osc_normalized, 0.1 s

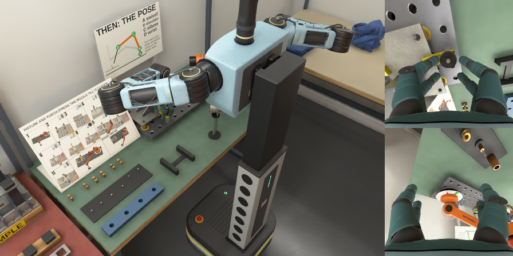R 251 -419 1041, 41 29 -87, -58 81 0, 112, tips 19 -66 131, 19 66 131, -19 66 131, -19 -66 131. L 353 135 957, 0 0 -100, -97 24 0, 35, tips 19 26 131, 19 -25 131, -19 -25 131, -19 25 131. Base. Camera -520 880 1987, 48 -52 -70, -74 -68 -1

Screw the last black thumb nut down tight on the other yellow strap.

[0.000, 0.002, 0.001, 0.000, 0.000, 0.000, -1.00, 0.000, 0.000, 0.000, 0.000, 0.000, 0.000, 0.000, 0.000, 0.000, 0.000, 0.000, 0.000, -0.022, -0.009, -0.001, 0.001, 0.000, 0.330, 0.37, 0.000, 0.000, 0.000, 0.000, 0.000, 0.000, 0.000, 0.000, 0.000, 0.000, 0.000, 0.000, 0.000, 0.000, 0.000]
